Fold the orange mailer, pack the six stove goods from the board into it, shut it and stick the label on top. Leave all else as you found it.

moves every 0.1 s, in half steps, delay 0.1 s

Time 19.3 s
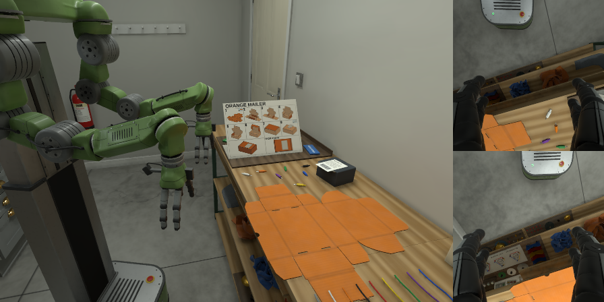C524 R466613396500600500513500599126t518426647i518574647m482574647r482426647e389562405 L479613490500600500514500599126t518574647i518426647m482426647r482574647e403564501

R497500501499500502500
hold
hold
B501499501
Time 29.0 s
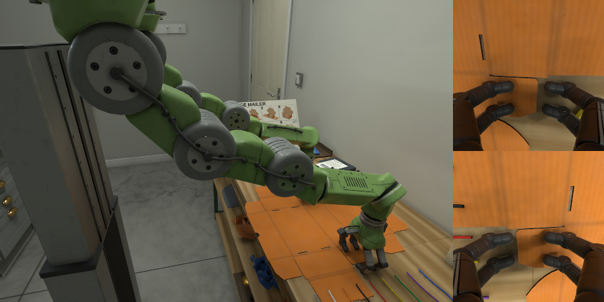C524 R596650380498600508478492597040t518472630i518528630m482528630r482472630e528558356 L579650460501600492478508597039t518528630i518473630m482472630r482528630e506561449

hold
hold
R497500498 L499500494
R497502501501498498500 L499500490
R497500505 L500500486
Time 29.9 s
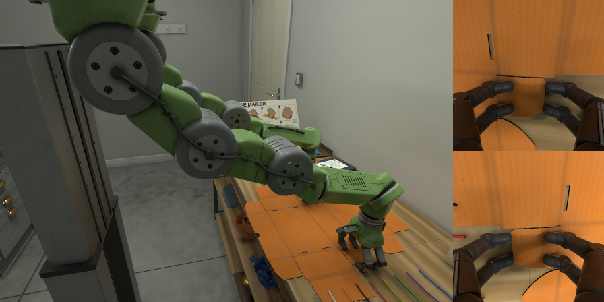C524 R596650382499600508478492597042t518470630i518528630m482528630r482470630e528558357 L580650456502600492478508597041t518530631i518473630m482472630r482530631e507561447

Rt500503500r500502500
Rt500501501i500497499m500497499r500504499 Lt500499500i500503500m500503500r500496499
Rt500503500i500494498m500494498r500507498 Lt500498499i500506498m500506498r500493497
R494500506 L497500493498498499500
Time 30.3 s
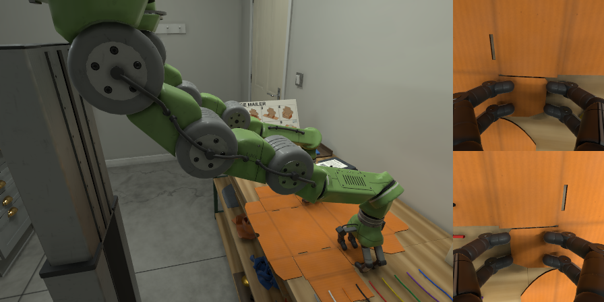C524 R596650383498600508478492597041t518469631i518526630m482526630r482469630e528558357 L580650456501600492478508597040t518531631i518475630m482474630r482530631e507561447

R495494504504500500500 L497494493496498500500r500493498
R495488504508500503500i500499500r500506499 L497488493492500497500i500501500m500501500
R495484504509500501500 L497482493491502496500
R495480504509500501500 L497480493492500497500
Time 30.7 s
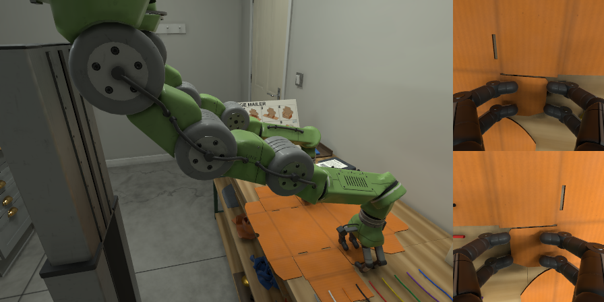C524 R596649383497599512478488597038t518469632i518523629m482522629r482469631e528558356 L580648456502599488478512597037t518531631i518478629m482478629r482530631e505561448

R492480505511500502500 L498480492492500497500t500497499i500501500m500501500r500492498
R494478506511500502500i500499500r500507498 L500480493489500498500t500496499i500502499m500502499
R495478508511500502500t500505497i500497499m500497499r500509497 L500480493488500497500t500495498i500504499m500504499r500489497
R495480511512500503500t500506497i500496499r500510497 L501478491488500497500t500494498i500504499m500504499
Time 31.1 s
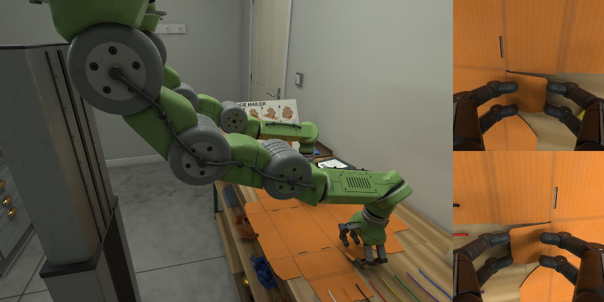C524 R596645383496598518478482596037t518469631i518522629m482522628r482470631e527558354 L580644456504598482478518596035t518531631i518480628m482479628r482530631e504561450

R495480511512500503500 L500480488488502497500r500489497
R494480513512500503500t500503499i500501501m500501501r500506499 L503482485488502497500t500498499i500498501m500498501r500493499
R494488513 L503490488r500494499
L502498489496500500500
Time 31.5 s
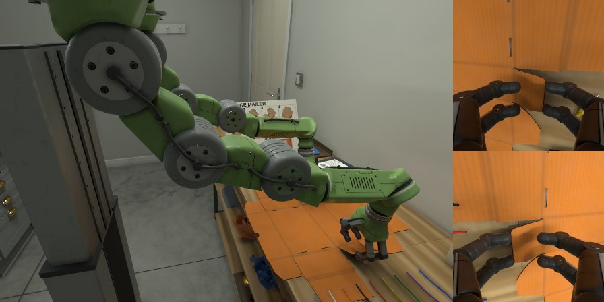C524 R596641384495597524479475595034t518471630i518520629m482521628r482471629e526558353 L580641455506597476479525595032t518529630i518481629m482480629r482528630e504560451

hold
Li500498500m500498500r500495499
Ri500501500m500501500r500504500 Lt500500501r500496500
R496502507504498500500t500501500i500503501m500503501r500503501 Li500497501m500497501r500497501
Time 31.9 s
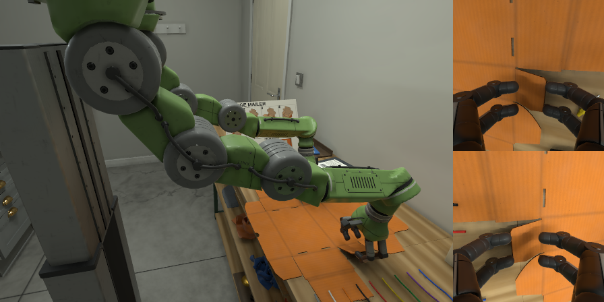C524 R596641384495597524479475595035t518470630i518521629m482521629r482471629e527558353 L580641454506597476478525594035t518530630i518479629m482478629r482529630e504560451

R495496508506498502500r500502501 L502496489494500498500i500497501
R494490513511500502500t500501500i500503501m500503501r500502501 L503488485489500498500t500499500i500499501m500499501r500495500
R493486515512500503500t500503499i500498499m500498499r500507499 L502484482488500497500t500496499i500503499m500503499r500491498
R492484516512500503500 L500486481488502497500
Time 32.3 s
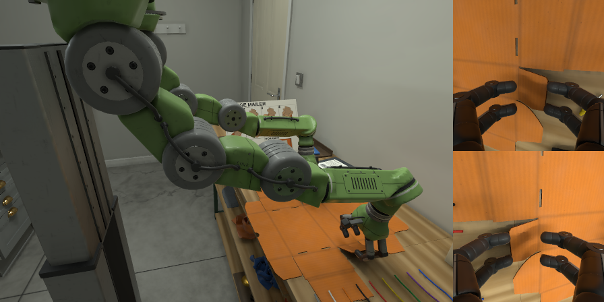C524 R595638386494595529479470593039t518469630i518524630m482524630r482469630e526558352 L581638453507596471478529593038t518531630i518477630m482476630r482530631e503560451

R490488520509500504500 L501488479489502498500t500496499r500492498
R489492521 L501490477t500496500i500499500m500500499
R489494524t500504501r500507500 L501490472t500496500i500499500m500500499r500494499
R489496528t500504501i500499500m500499500r500507500 L503492469497500501500i500500499m500501499r500494499
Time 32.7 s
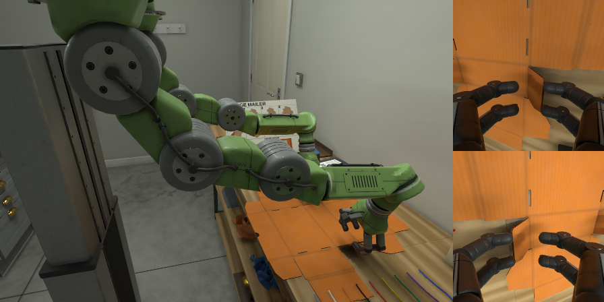C524 R595635389493594533479467592032t518474628i518521629m482521629r482474628e526557352 L582634449508594468479533592030t518525628i518479629m482479628r482524628e503559451

R486498536 L505496463m500500501r500497500
R484502544t500500502i500501500m500501500r500501501 L505500458t500502502i500498501m500498501r500500502
R485508550t500497503i500503501m500503501r500498503 L506506449i500497502m500497502r500503503
R484516554502498501500t500495503i500504501m500504501r500496503 L507512445t500504503i500496502m500496501r500504503
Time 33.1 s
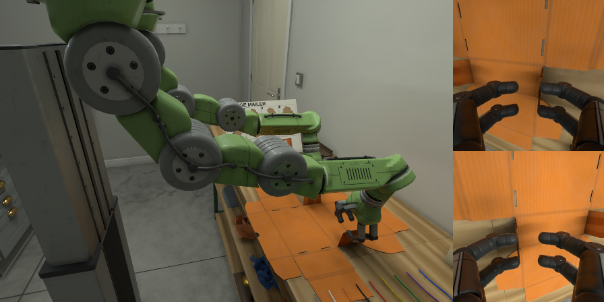C524 R593633397493594533479467592026t518480626i518522629m482522629r482480626e525556356 L583632441508594467479534592028t518522627i518478629m482478629r482521627e504558447

R485524552t500494504r500494504 L507520445i500497501r500505503
R488522549i500503501m500503501 L505524451t500504503
R491510530t500497501i500504501m500504501r500495502 L505506470t500503502i500496501m500497501r500505502
R497492486500500500500r500495502 L492492509500500500500t500503501m500497501r500503501
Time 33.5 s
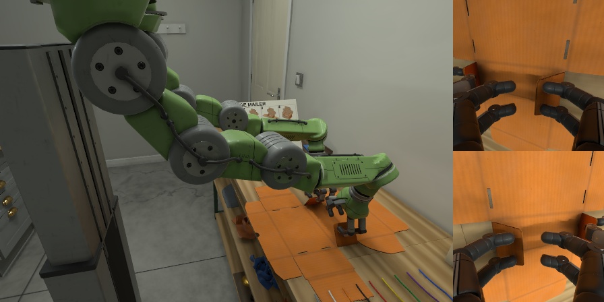C524 R591638407492594533479466592036t518474630i518526630m482526630r482474630e525556360 L585637432507594467479534592036t518527630i518475630m482475630r482526630e505559443

hold
Li500499500
Rr500501499
Lt500499500
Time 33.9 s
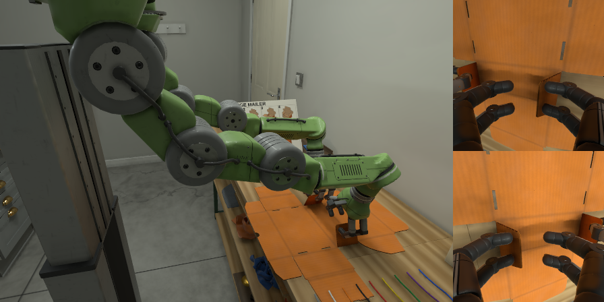C524 R591636404492594533479466592040t518472631i518528630m482528630r482470631e525556359 L584635435507594467479534592041t518529631i518472631m482472631r482528631e504559444

R498500503 L500502496
R497504515t500501500r500501500 L506506487
R495504523 L509508482
R495502516 L506504487499500497500
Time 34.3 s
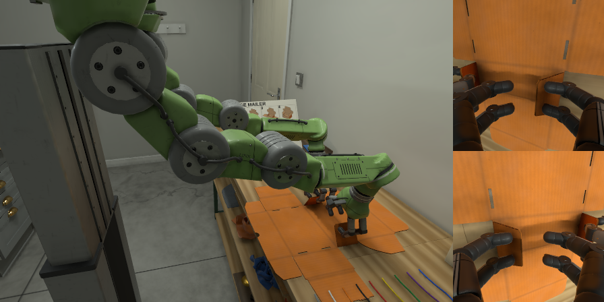C524 R591637406492594533479466592040t518472631i518528630m482528630r482472631e526556361 L586637433507594467479534592040t518528631i518472631m482472631r482528631e506558444

hold
hold
Rr500501500
hold
R497502501t500504500i500496500m500496500 L498502499i500504500m500504500r500496500
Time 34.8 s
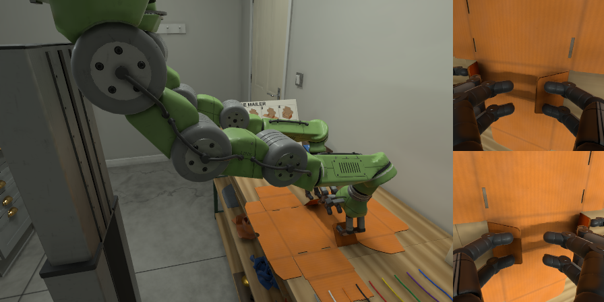C524 R591637407492594533479466592039t518472631i518528630m482528630r482472631e526556361 L586637432507594467479534592040t518528631i518472631m482472631r482528631e506559443

R495516504t500509500i500491500m500491500 L499514494i500510500m500509500r500490500
R493528507t500503500i500488500m500488500 L498526492i500512500m500512500r500491500
R493536507t500497500i500488500m500488500 L498534492i500512500m500512500r500502500
R494536506t500497500i500498499m500499499r500504499 L499534494t500493498i500507497m500507497r500493497
